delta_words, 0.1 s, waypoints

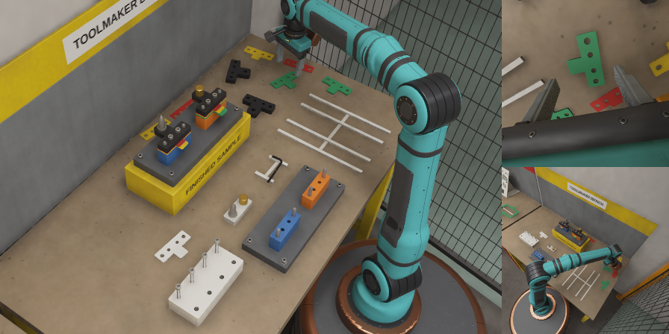R 199 1219 1482, -1 100 -1, -64 0 77, 76. Camera 1292, 5 76 65, 100 -7 0

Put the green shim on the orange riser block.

R down 16 near 2 tipaway 0
